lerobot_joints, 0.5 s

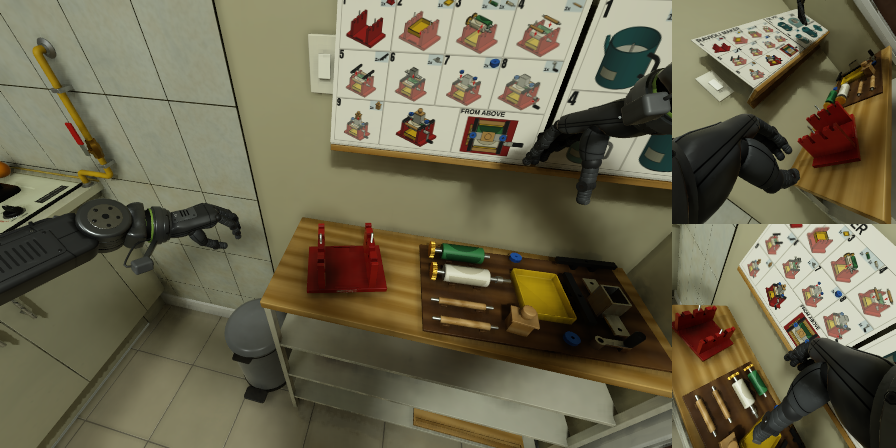R joints -4 114 22 115 103 -61 28, 463 -332 396, 0 0 -100, 99 12 0, 81, tips 13 -10 103, 18 89 104, 3 89 105, -11 90 102, -24 88 86. L joints 75 62 -85 95 133 -30 -59, 568 184 200, 24 -39 -89, -45 77 -46, 20, tips 12 -23 104, 18 -56 105, 3 -55 105, -10 -56 102, -23 -58 92. Torso joints 741. Base. Head -4 42. Camera 137 -5 618, 74 -5 -67, -6 -100 0
{"right_j1.pos": -3.8, "right_j2.pos": 114.0, "right_j3.pos": 22.1, "right_j4.pos": 114.6, "right_j5.pos": 102.8, "right_j6.pos": -61.4, "right_j7.pos": 27.8, "right_grip.pos": 100, "right_thumb_x.pos": 12.6, "right_thumb_y.pos": -10.3, "right_thumb_z.pos": 103.3, "right_index_x.pos": 17.7, "right_index_y.pos": 89.0, "right_index_z.pos": 104.3, "right_middle_x.pos": 3.3, "right_middle_y.pos": 89.5, "right_middle_z.pos": 105.3, "right_ring_x.pos": -10.5, "right_ring_y.pos": 89.9, "right_ring_z.pos": 102.2, "right_little_x.pos": -23.7, "right_little_y.pos": 87.8, "right_little_z.pos": 85.8, "left_j1.pos": 74.6, "left_j2.pos": 61.8, "left_j3.pos": -85.1, "left_j4.pos": 94.9, "left_j5.pos": 133.4, "left_j6.pos": -30.3, "left_j7.pos": -59.4, "left_grip.pos": 25, "left_thumb_x.pos": 12.2, "left_thumb_y.pos": -23.0, "left_thumb_z.pos": 104.1, "left_index_x.pos": 17.7, "left_index_y.pos": -55.5, "left_index_z.pos": 105.4, "left_middle_x.pos": 3.4, "left_middle_y.pos": -55.2, "left_middle_z.pos": 104.8, "left_ring_x.pos": -10.5, "left_ring_y.pos": -56.4, "left_ring_z.pos": 102.2, "left_little_x.pos": -23.0, "left_little_y.pos": -57.8, "left_little_z.pos": 91.9, "t1.pos": 741.3, "forward.pos": 0.0, "left.pos": 0.0, "turn_left.pos": 0.0, "pan.pos": -3.7, "tilt.pos": 41.9}

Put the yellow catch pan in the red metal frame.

{"right_j1.pos": -9.3, "right_j2.pos": 75.1, "right_j3.pos": 36.5, "right_j4.pos": 114.7, "right_j5.pos": 91.1, "right_j6.pos": -83.1, "right_j7.pos": -6.2, "right_grip.pos": 100, "right_thumb_x.pos": 12.5, "right_thumb_y.pos": -10.3, "right_thumb_z.pos": 103.3, "right_index_x.pos": 17.8, "right_index_y.pos": 89.0, "right_index_z.pos": 104.3, "right_middle_x.pos": 3.3, "right_middle_y.pos": 89.5, "right_middle_z.pos": 105.3, "right_ring_x.pos": -10.6, "right_ring_y.pos": 89.9, "right_ring_z.pos": 102.2, "right_little_x.pos": -23.7, "right_little_y.pos": 87.8, "right_little_z.pos": 85.8, "left_j1.pos": 74.1, "left_j2.pos": 61.8, "left_j3.pos": -84.7, "left_j4.pos": 94.9, "left_j5.pos": 133.2, "left_j6.pos": -30.2, "left_j7.pos": -59.5, "left_grip.pos": 25, "left_thumb_x.pos": 12.3, "left_thumb_y.pos": -22.7, "left_thumb_z.pos": 104.2, "left_index_x.pos": 17.7, "left_index_y.pos": -55.7, "left_index_z.pos": 105.4, "left_middle_x.pos": 3.4, "left_middle_y.pos": -55.4, "left_middle_z.pos": 104.9, "left_ring_x.pos": -10.5, "left_ring_y.pos": -57.1, "left_ring_z.pos": 102.3, "left_little_x.pos": -23.0, "left_little_y.pos": -58.5, "left_little_z.pos": 91.6, "t1.pos": 743.0, "forward.pos": 0.0, "left.pos": 0.0, "turn_left.pos": 0.0, "pan.pos": -3.7, "tilt.pos": 41.9}
